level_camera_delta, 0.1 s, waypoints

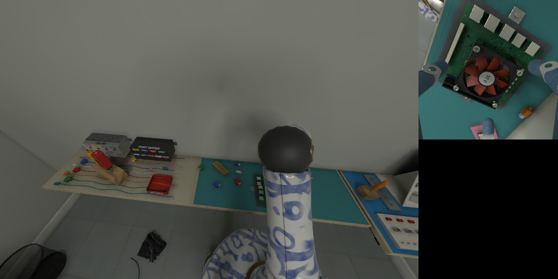R 351 649 350, 0 100 0, 12 0 99, 112, tips 0 -64 146, 56 32 147, -55 32 147. Base. Head 25 45. Camera 754, 0 71 71, 100 0 0

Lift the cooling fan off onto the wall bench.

R500510500500500500501t500500500i500500500m499501500 B500500500
